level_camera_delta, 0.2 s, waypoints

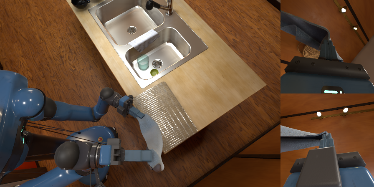R -22 518 -4, 100 4 -1, 4 -100 5, 3. L -63 824 170, 81 -14 -57, 22 -83 51, 3. Camera 2061, -8 94 33, 100 8 0

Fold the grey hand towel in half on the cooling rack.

R504501502501480501497 L495478530512505500497
